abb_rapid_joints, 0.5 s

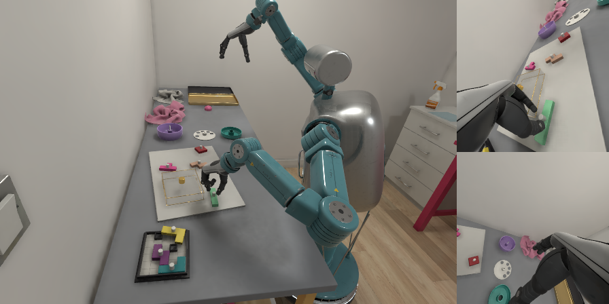R joints 150 -2 -73 54 85 -107 56, 543 16 407, 0 0 -100, 100 0 0, 96, tips 15 -12 123, 21 106 124, 4 106 125. L joints 142 113 -112 135 76 -72 20, 415 425 48, 0 0 -100, -100 7 0, 11, tips 15 -28 124, 15 -66 126, 6 -43 74. Torso joints 132. Camera 127 1035 584, 32 -81 -50, -91 -41 7
T_ROB_R: MoveAbsJ [150.3,-1.6,-73.4,54.1,84.8,-106.5,55.8], vmax, fine, tool0;
T_ROB_R: g_MoveTo 96.0;
T_ROB_R: Set_thumb [15.0,-11.9,123.1];
T_ROB_R: Set_index [21.2,105.6,124.3];
T_ROB_R: Set_middle [4.0,106.2,125.3];
T_ROB_L: MoveAbsJ [142.4,113.4,-111.5,135.0,75.5,-72.0,20.1], vmax, fine, tool0;
T_ROB_L: g_MoveTo 11.1;
T_ROB_L: Set_thumb [15.2,-28.3,124.5];
T_ROB_L: Set_index [15.1,-65.7,125.8];
T_ROB_L: Set_middle [5.9,-43.1,74.1];
Set_torso [131.9];

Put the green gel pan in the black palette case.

T_ROB_L: MoveAbsJ [141.1,114.0,-113.1,135.2,73.9,-69.7,20.1], vmax, fine, tool0;
T_ROB_L: g_MoveTo 11.5;
T_ROB_L: Set_thumb [15.3,-28.0,124.4];
T_ROB_L: Set_index [14.9,-65.6,125.8];
T_ROB_L: Set_middle [5.8,-43.2,74.4];
